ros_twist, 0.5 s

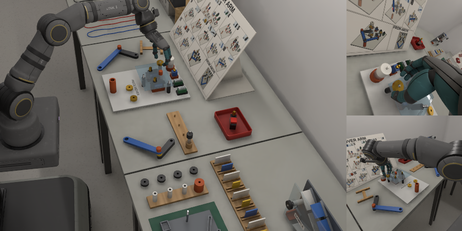R 568 177 73, 0 0 -100, 58 -81 0, 36, tips 12 15 104, 18 63 105, 3 64 105. Camera 353 -1159 1134, 14 69 -71, 99 -16 4

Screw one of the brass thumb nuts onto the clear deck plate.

twist: {linear: {x: -0.002, y: 0.000, z: 0.003}, angular: {x: -0.01, y: 0.00, z: 1.28}}
gripper: {position: 0.036}
thumb: {thumb_x: 0.000, thumb_y: 0.000, thumb_z: 0.000}
index: {index_x: 0.000, index_y: 0.000, index_z: 0.000}
middle: {middle_x: 0.000, middle_y: 0.000, middle_z: 0.000}
